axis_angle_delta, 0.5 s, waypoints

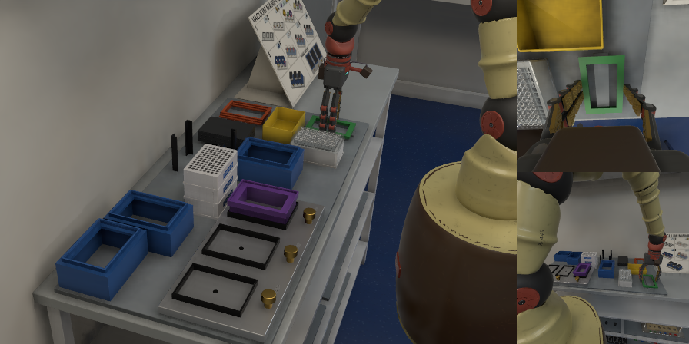R 349 -502 902, 0 0 -100, -25 -97 0, 85. Base. Camera 443 1133 1752, 5 -84 -53, -100 -8 3

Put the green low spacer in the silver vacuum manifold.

position: 0.1 0.2 4.4; rotation: -0.88 -0.48 -0.03 0.1; gripper: 7.8
base: 0.0 0.0 0.0
